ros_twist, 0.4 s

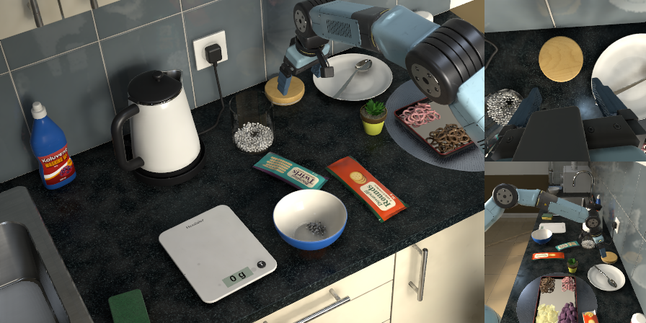R 300 -860 80, 3 -32 -95, -99 -13 1, 94. Camera 1089 509 1245, -31 -68 -67, -88 47 -8

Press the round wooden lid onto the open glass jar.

twist: {linear: {x: 0.018, y: -0.007, z: -0.019}, angular: {x: -0.03, y: -0.01, z: -0.27}}
gripper: {position: 0.094}
